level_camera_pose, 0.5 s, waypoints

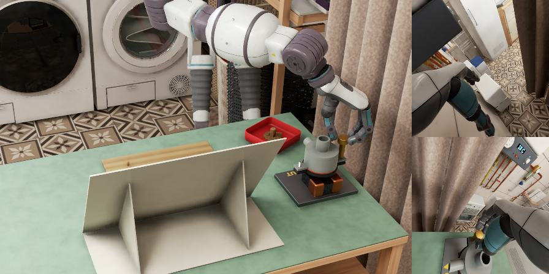R 360 888 1430, 0 100 -1, 99 0 -13, 23, tips 20 36 152, 34 80 154, 9 79 153. L 944 835 1779, 0 100 0, -12 0 99, 119, tips 21 13 152, 30 -130 154, 6 -130 154. Camera 1035, 1 53 85, 100 -2 0
R590722608500600499599500487023t500500500i500500500m500500500 L736709695500600500488500599119t500500500i500500500m500500500

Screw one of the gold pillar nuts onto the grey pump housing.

R590723608500600500600500502020t501501501i499498500m500501502
